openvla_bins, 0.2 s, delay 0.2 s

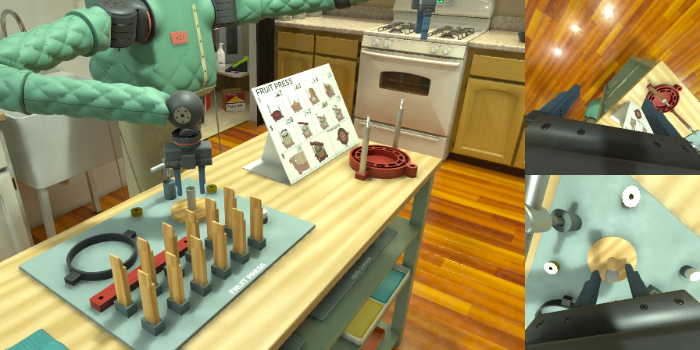R -180 36 1111, 0 89 45, 98 -8 16, 44. L 552 -495 1541, 0 89 45, -16 45 -88, 110. Base. Camera 615, 0 -89 -45

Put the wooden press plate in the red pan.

128 128 128 128 128 128 103 128 128 128 128 128 128 255 128 128 128
